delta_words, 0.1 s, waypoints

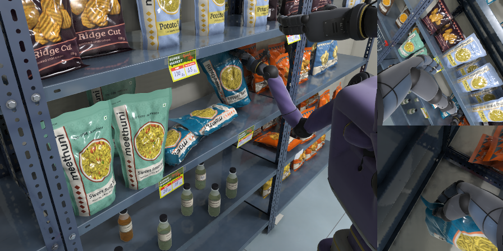R 201 349 1400, -96 -29 3, 3 0 100, 0, tips 18 32 106, 26 43 108, 7 43 108. L 258 95 703, -5 2 100, 95 -31 5, 83, tips 17 11 104, 26 -92 107, 7 -92 107. Camera 1547, 0 46 89, 100 1 0

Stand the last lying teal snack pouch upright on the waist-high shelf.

R right 40 down 10 tipaway 0t501529486i500480487m500487493 L right 0 tipaway 0
